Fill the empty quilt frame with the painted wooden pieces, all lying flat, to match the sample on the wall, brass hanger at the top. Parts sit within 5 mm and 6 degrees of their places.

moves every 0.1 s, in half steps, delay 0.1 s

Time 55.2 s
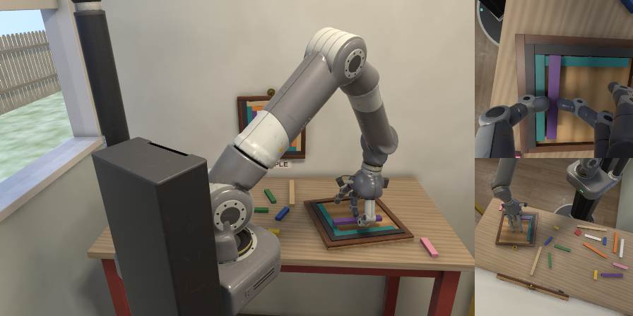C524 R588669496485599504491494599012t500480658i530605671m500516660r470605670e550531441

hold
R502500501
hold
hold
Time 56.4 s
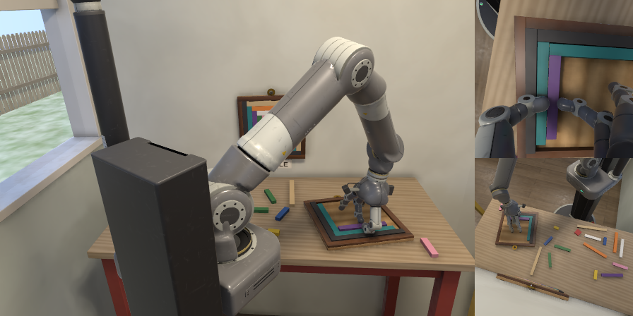C524 R591674494485599504490495599012t500480658i530605671m500516660r470605670e553536442

hold
Rm500497499
Rt500501500m500499500
Rt500499500m500501500
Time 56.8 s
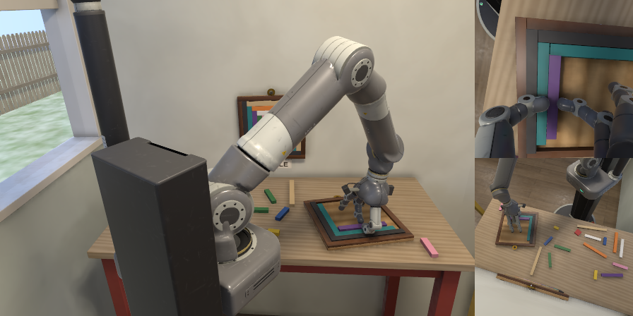C524 R591674494485599504490494599012t500480658i530605671m500516660r470605670e553535442

Rt500497500m500502500
Rt500496500m500504500
Rt500497500i500510494m500504500r500509494
Ri500512492m500503500r500514491
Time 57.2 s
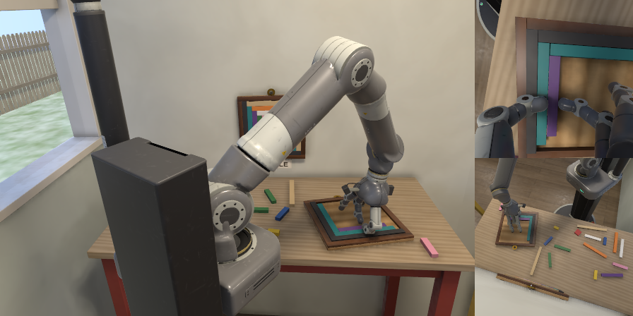C524 R591674494485599504490495599017t500477658i530605670m500518660r470606670e553535442

Ri500512492m500502500r500515490
R500498500i500509493r500509493
R500488500i500507495r500505496
R497476501i500506496r500503498
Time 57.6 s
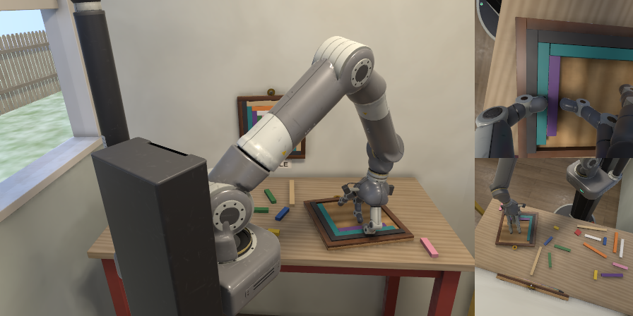C524 R591674494485599504490495599021t500477658i530620661m500521660r470621660e553535442

R488472504r500505496
R474474509i500501499r500502498
R449480521i500501499r500501499
R425490532
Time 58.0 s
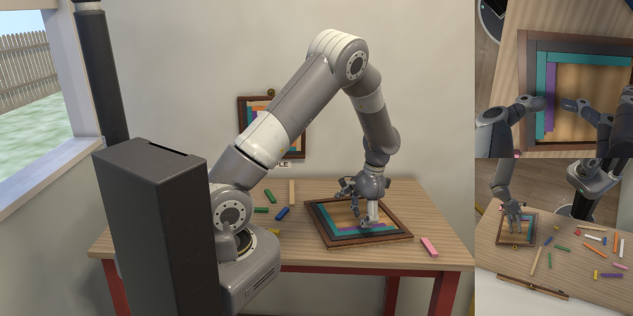C524 R587668496485599504490494599021t500476658i530623659m500521660r470624658e550531441

R408496539500498500500
R396498543
R391498542
R393498544
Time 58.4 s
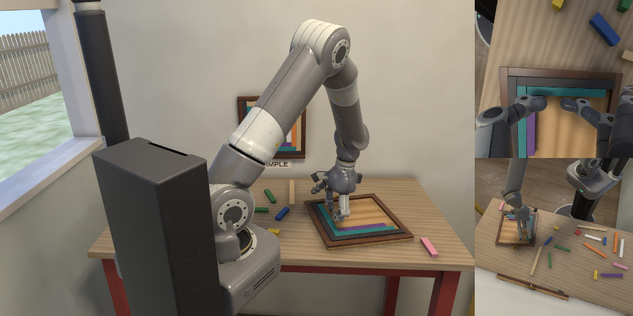C524 R566667505485599504489494599021t500476658i530623659m500521660r470625657e542526446

R392500545502498501500
R392500545
R390500544
R392500545
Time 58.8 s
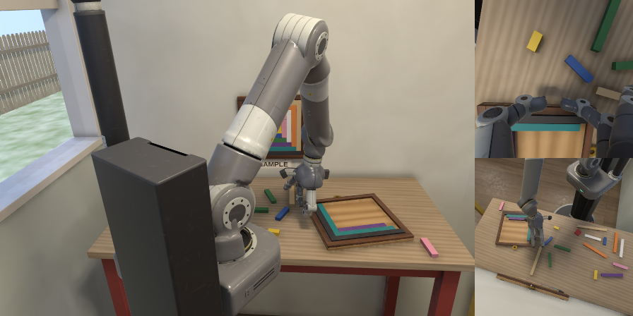C524 R542667515485599504488494599021t500476658i530623658m500521660r470625657e532523452

R393500544
R393500544
R391500542502498501500
R391500542
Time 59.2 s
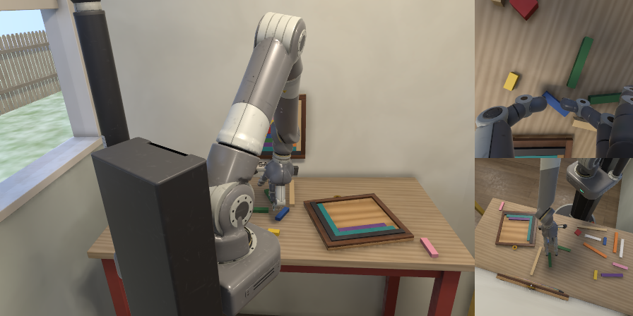C524 R518667525485599504488494599021t500476658i530623658m500521660r470625657e522522460

R392498545
R392498545503498499500
R392500545
R393500544
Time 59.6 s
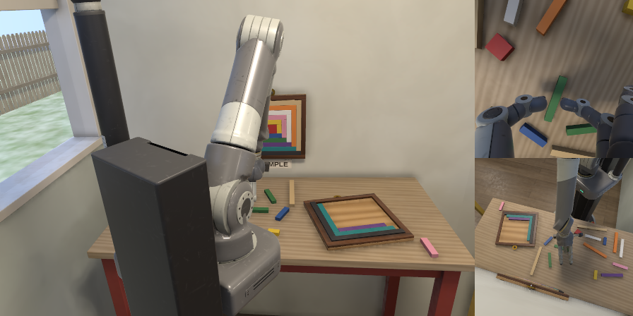C524 R494667535485599505487493599021t500476658i530623658m500521660r470625657e512522468

R393500544
R392500545
R392498545
R393498544502498501500
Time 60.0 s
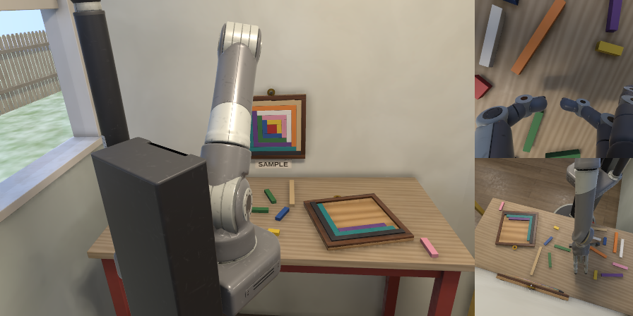C524 R471667546485599505487493599021t500476658i530623658m500521660r470625657e499526477

R393500544
R393500544
R390500544
R391500542503498499500
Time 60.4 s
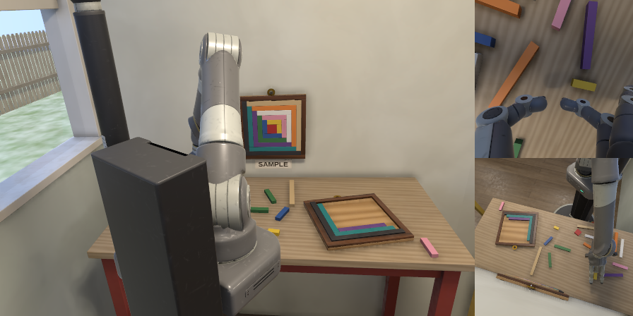C524 R447667556485599505486493599021t500476658i530623658m500521660r470625657e486531484

R396504543
R401510542
R413520535
R430526528
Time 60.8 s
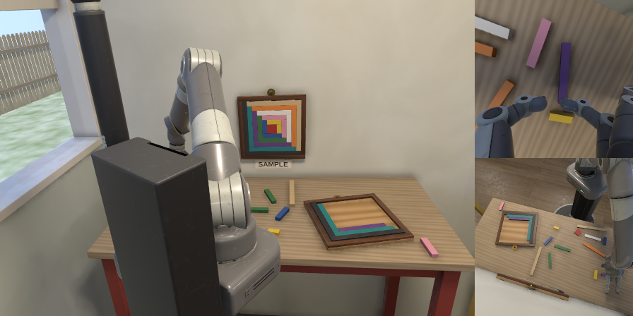C524 R425669565485599505485493599021t500476658i530623658m500521660r470625657e473540491

R456522519
R476514510
R488506504503500502500
hold
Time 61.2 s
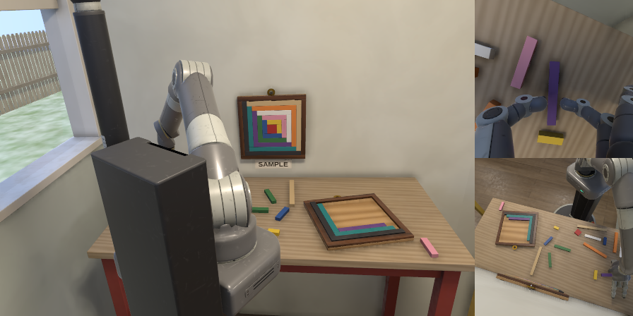C524 R415674569485599506485492599021t500476658i530623658m500521660r470625657e465548495

hold
hold
hold
hold
R503514499
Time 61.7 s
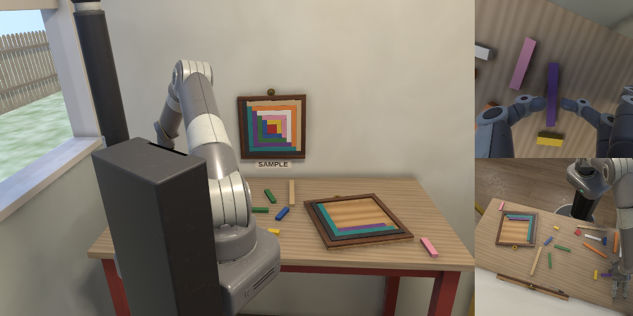C524 R415674569485599507485491599021t500476658i530623658m500521660r470625657e465548494

R503530499
R502530501
R500518500
R501508498
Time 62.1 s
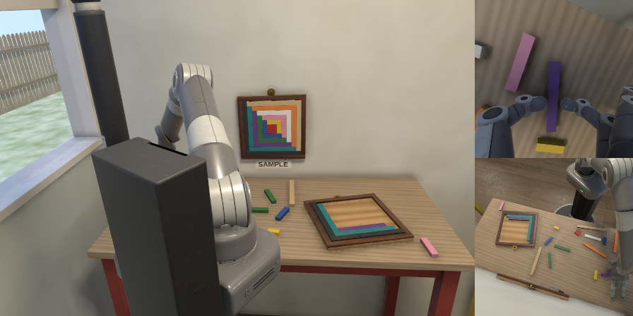C524 R416678569485599506485491599021t500476658i530623658m500521660r470625657e465551496

R501502498
hold
hold
Rt500504500m500496500
Rt500505500m500495500
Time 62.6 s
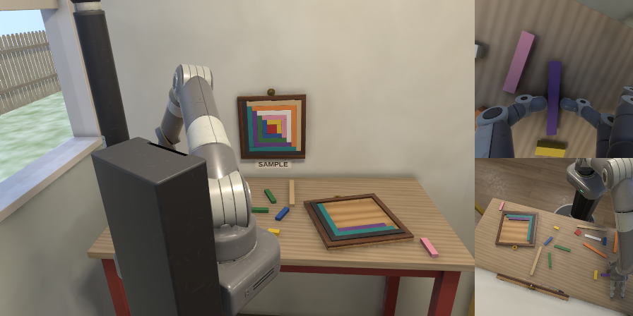C524 R416679569485599507485491599021t500476658i530623658m500521660r470625657e465551496

Rm500495500
Rt500504500m500495500
Rt500503500m500495500
R500500500t500500499i500501499m500497498r500499501
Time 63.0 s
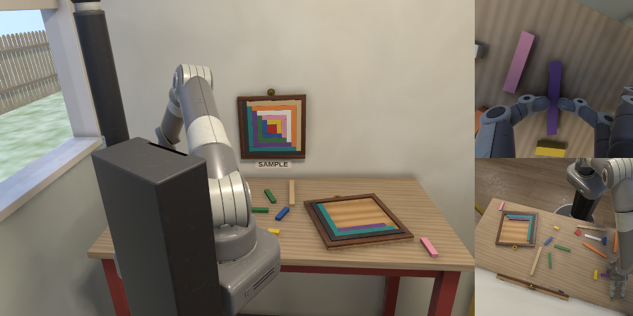C524 R416679569485599507485491599012t500480658i530623658m500516660r470625657e465551496

R500500500t500501498i500497502m500496497r500495504
R500494500i500495504r500493506
R500484500t500503499i500495504m500495498r500493506
R500474500i500498501r500492506
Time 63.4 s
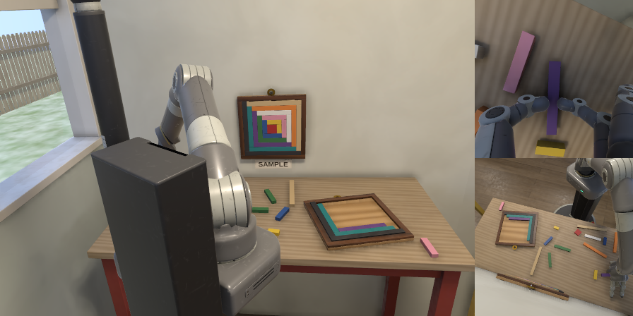C524 R416679569485599506485491599012t500480658i530617664m500515660r470620661e465551496

R501470498
R504470498501498498500i500501499r500496503
R509470497500496500500r500495503
R526470491498490499500
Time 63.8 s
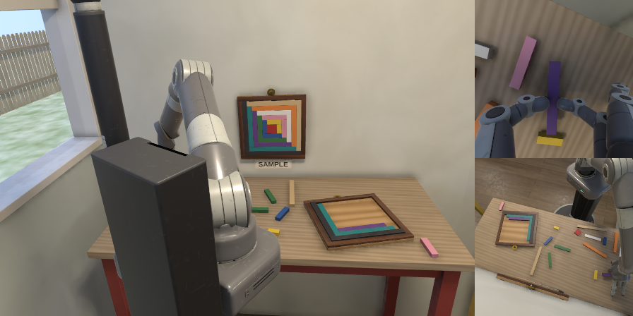C524 R416672569485599507484491598012t500480658i530610669m500515660r470613667e467546493

R549474485498484499500
R575480476500478500500r500496502
R593490469500472500500
R604496464497470501500
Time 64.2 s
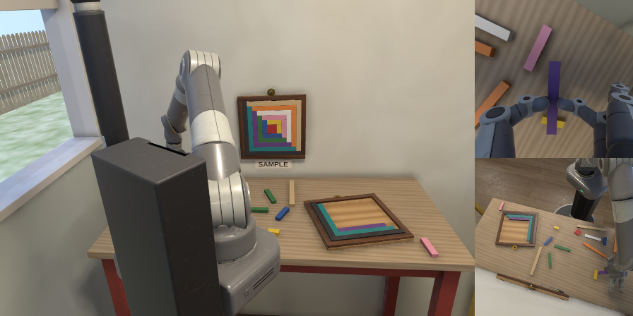C524 R426667566485599505473491596012t500480658i530610669m500515660r470607670e474541491

R607498464497472501500
R607500464498472499500
R607500464498472499500
R607500464497472501500
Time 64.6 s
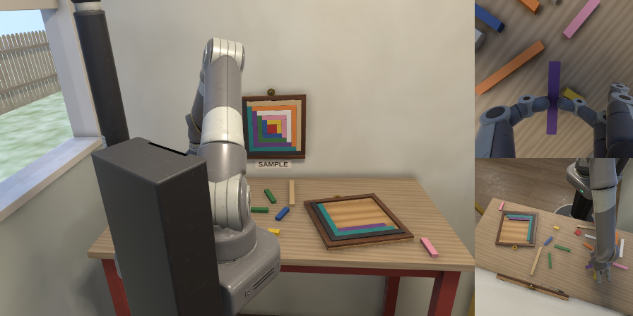C524 R449667557484599502453491588012t500480658i530609669m500515660r470605671e490535487

R608500465497472501500
R610500463498472499500
R607500464498472499500
R607500464498472499500
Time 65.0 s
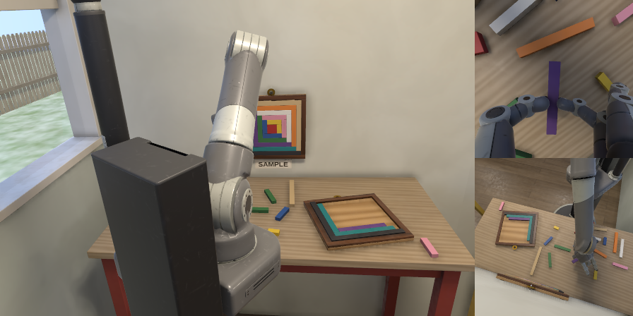C524 R473667549484599498434491575012t500480658i530609669m500515660r470605671e505531481

R607500464498472499500
R607500464500472500500
R607500464500470500500
R607500464498472499500
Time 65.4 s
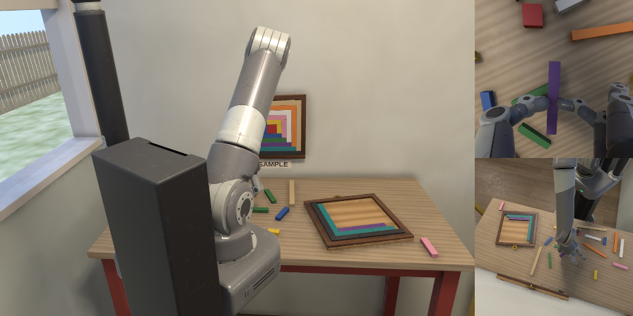C524 R499667539485599494418491556012t500480658i530609669m500515660r470605671e521530472

R607500464498472499500
R607500464498472499500
R607500464498472499500
R607500464498472499500
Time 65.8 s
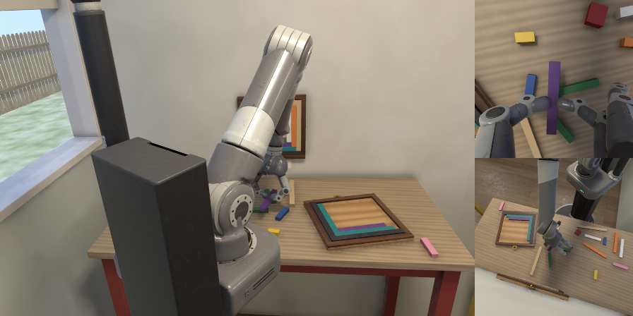C524 R520667532487599491408491539012t500480658i530609669m500515660r470605671e529530467

R606500465498472499500
R607500464498472499500
R607502464498472499500
R604502464501472498500
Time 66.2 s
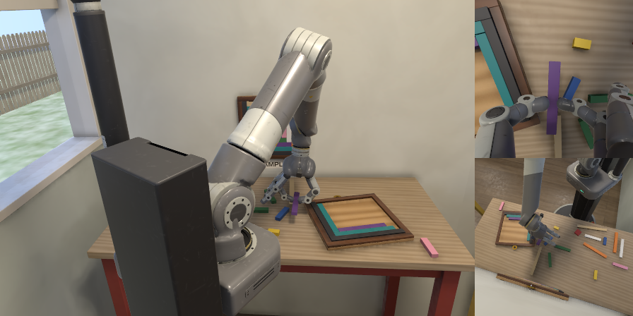C524 R543667524489599488402491518012t500480658i530609669m500515660r470605671e538532460

R598504465501472498500
R585508471498474499500
R568514478498478499500
R546512485499486497500
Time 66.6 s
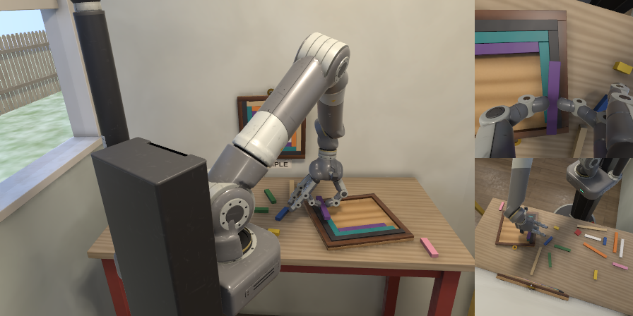C524 R565668516492599486400491497012t500480658i530609669m500515660r470605671e546535455

R526506491501492498500
R511502495
hold
hold
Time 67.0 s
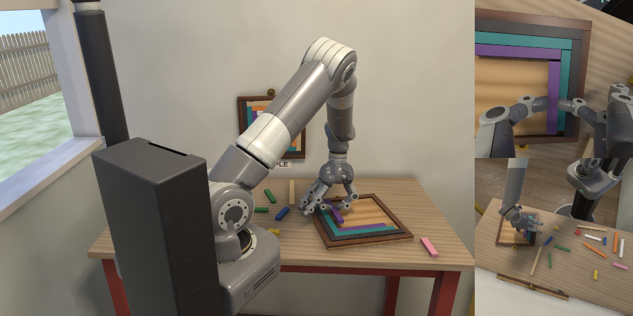C524 R572670513493599486401492489012t500480658i530609669m500515660r470605671e549537454

hold
R500508500
R500520500
R500524500
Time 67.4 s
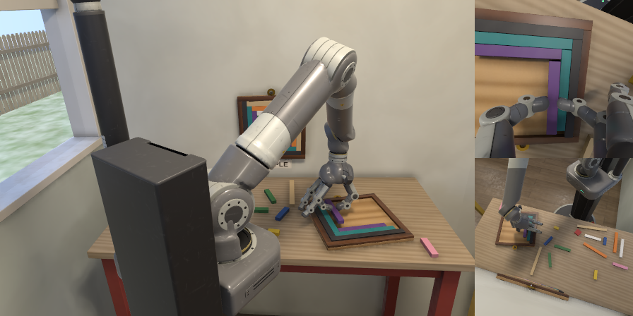C524 R572671513493599486401492490012t500480658i530609669m500515660r470605671e549538454

R499522497
R496512492
R491504489
hold
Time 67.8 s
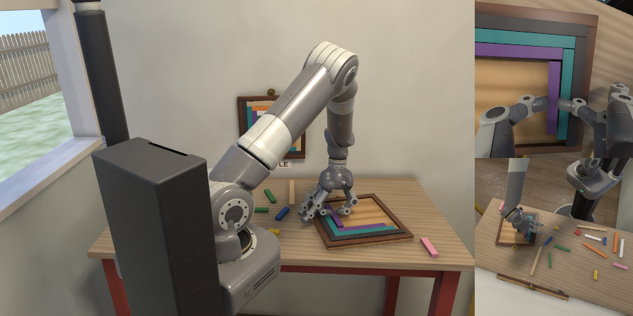C524 R571675513493599485401492490012t500480658i530609669m500515660r470605671e550539455

hold
hold
Rt500502499i500502498m500498499
Rt500499500i500501500m500499500
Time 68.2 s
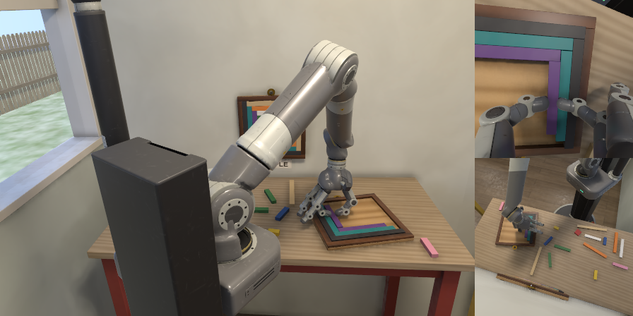C524 R571675512494599486401492490012t500480658i530609669m500515660r470605671e550539455

Rt500498500m500502500
Rt500497500m500503500
Rt500496500i500505497m500506500r500504497
Rt500498500i500509493r500512493
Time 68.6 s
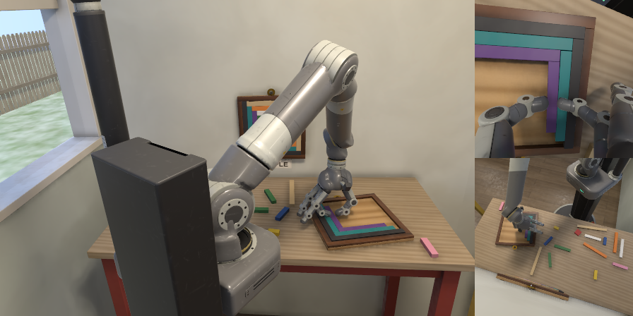C524 R570675512494599486401492490015t500478658i530609669m500516660r470605671e550539455

Ri500510492r500513492
R500500500498500499500i500505496r500512491
R500492500i500505496r500507494
R500480500i500505496r500505496
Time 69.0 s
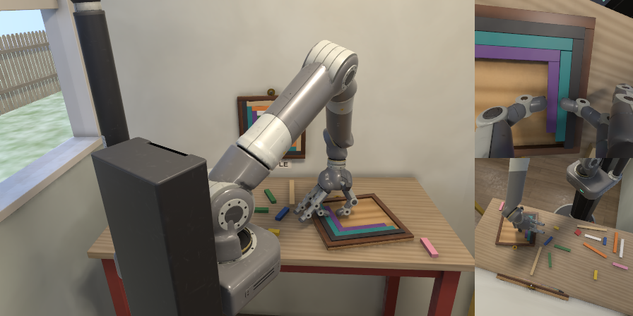C524 R570675512494599485401492490021t500476658i530616664m500521661r470620661e549538455

R493472503500506500500r500505496
R482470505500516500500i500505496
R462476513500532500500i500505495
R439486522500554500500
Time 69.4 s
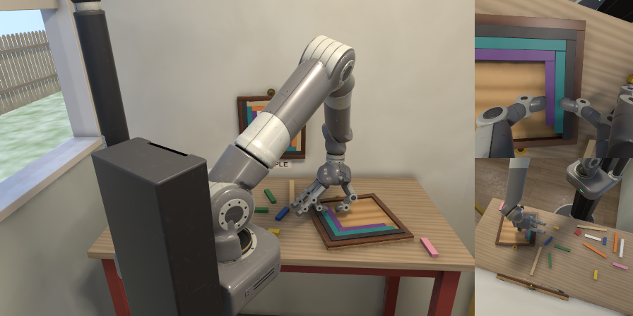C524 R569670512493599485400493495021t500476658i530620661m500521661r470624658e547535454

R418492529502568501500i500504496r500502498
R402496535502572501500
R393498536501574503500
R392500538501576503500
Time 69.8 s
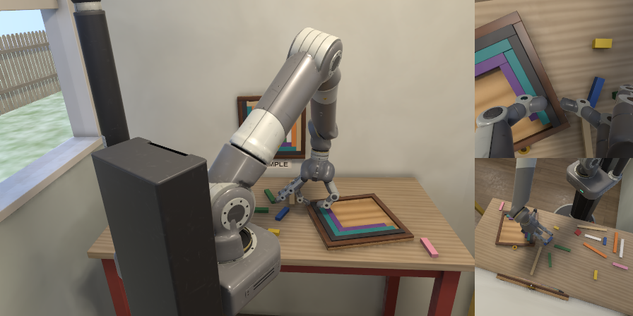C524 R552667519488599491409493542021t500476658i530620661m500521661r470623659e540531457

R392500538502576501500r500503497
R392500535502576501500
R393502536502576501500
R396506536502576501500i500505496
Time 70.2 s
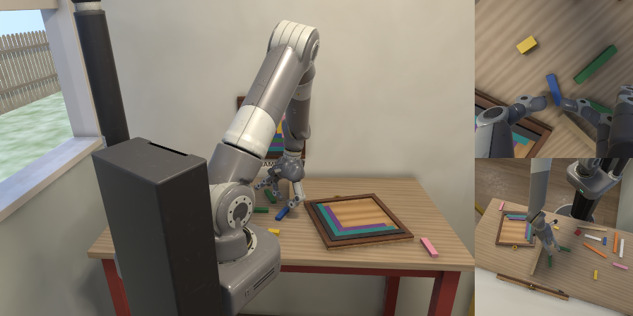C524 R528668528484599500448492585021t500476658i530621660m500521661r470623659e528526462

R405514533502570501500
R422522527502562501500
R442524518500550500500i500501499
R463518511500532500500
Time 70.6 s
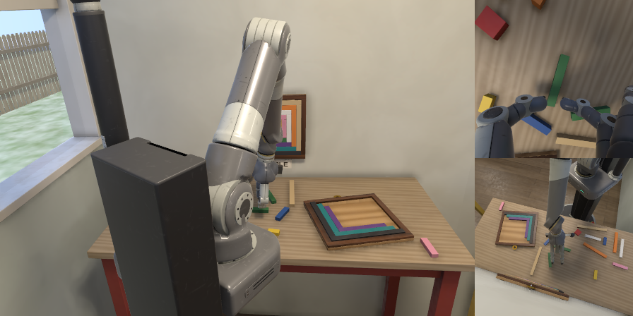C524 R507671535486599508499491600021t500476658i530625657m500521661r470622659e514524469

R479510505502516501500
R494504501502506501500
hold
R500500500
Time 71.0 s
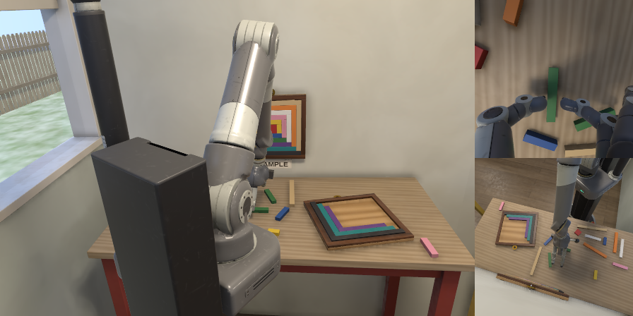C524 R502673537488599511515491598021t500476658i530625657m500521661r470622659e509525473

hold
R500508500
R500524500
R500532500
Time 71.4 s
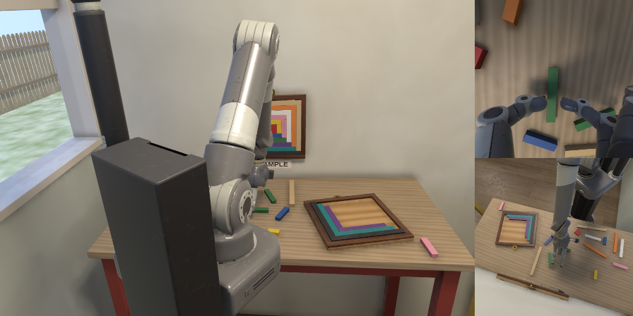C524 R502675537487599511515491598021t500476658i530625657m500521661r470622659e510526474

R500526500
R500512500
R498504499
hold
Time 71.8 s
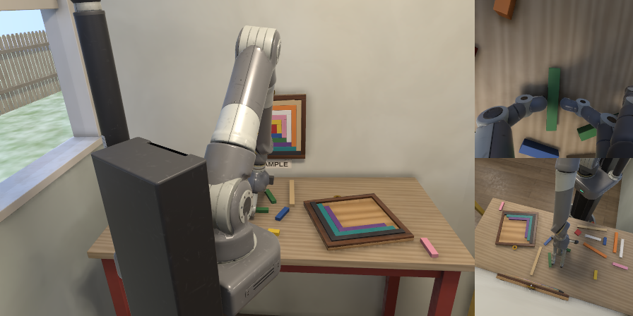C524 R502679537487599510515491599021t500476658i530625657m500521661r470622659e511528476

hold
hold
Rt500505500m500494500r500502498
hold
Rt500505500m500494500
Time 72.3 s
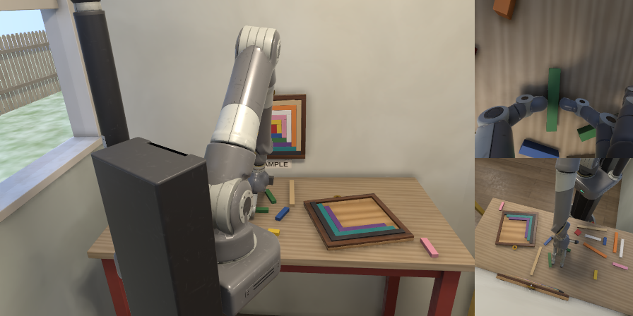C524 R502680537487599511515491598017t500478658i530625657m500518661r470622660e510528476

Rt500501499m500499499
Ri500498502m500496498r500502498
Rt500501498i500494505m500495497r500499501
R500496500t500502499i500493506r500496503
R501490498i500493506r500496503
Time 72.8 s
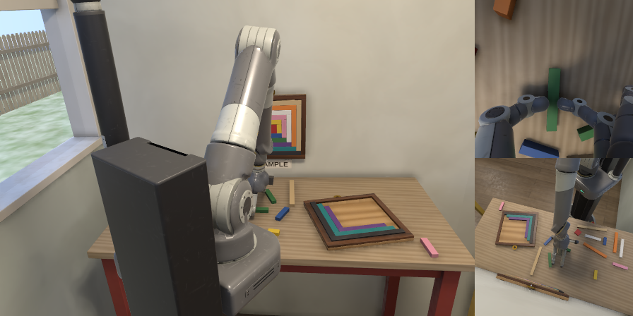C524 R502679537487599511515491598012t500480658i530621660m500515660r470620661e510528476

R501480498i500492506r500496503
R500472500i500495504r500494504
R502470501t500503499r500494504
R506470499i500498502m500496499r500494504
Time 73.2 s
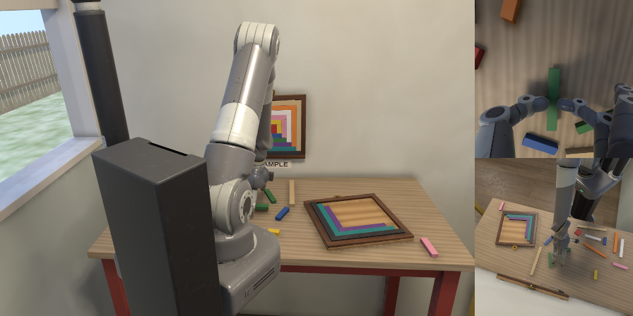C524 R502674537487599511515491598012t500480658i530614666m500515660r470612667e509525473

R519470493500498500500i500499500r500494504
R537470484500496500500
R563476475497494501500
R588486466497492501500
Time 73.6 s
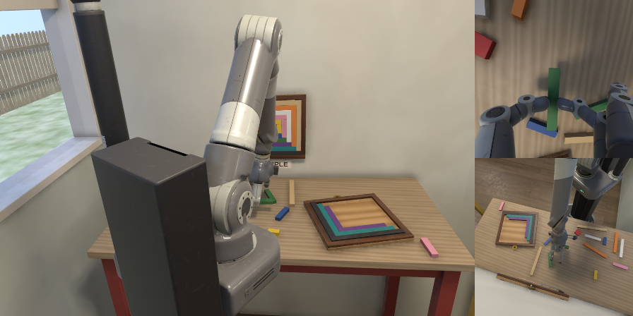C524 R508668535487599511513491599012t500480658i530608670m500515661r470607670e511522468

R605494460499492502500
R610498456499492502500
R610500456498492499500
R610502456498492499500
